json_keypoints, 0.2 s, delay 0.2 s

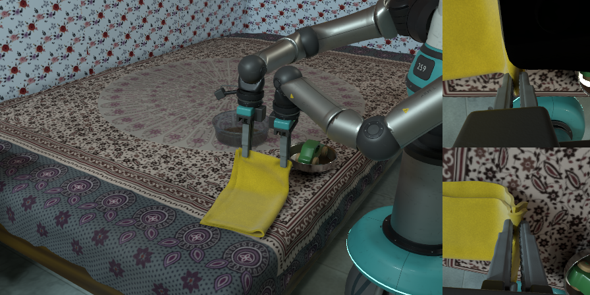R 435 -183 104, 3 -1 -100, -58 -82 -1, 8. L 350 -117 101, -6 -11 -99, -57 -81 12, 7. Camera 723 960 689, -17 -88 -44, -98 19 0
{"right": {"points": [431.6, -182.0, 224.4, 443.1, -172.1, 104.5, 427.1, -194.7, 104.3]}, "left": {"points": [356.8, -103.8, 220.2, 341.9, -128.0, 102.8, 357.5, -106.1, 99.4]}}

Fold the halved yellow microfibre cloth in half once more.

{"right": {"points": [468.5, -124.2, 217.5, 483.6, -118.0, 97.9, 468.3, -138.8, 97.7]}, "left": {"points": [409.6, -30.1, 210.4, 386.1, -69.4, 98.7, 400.2, -50.4, 91.8]}}
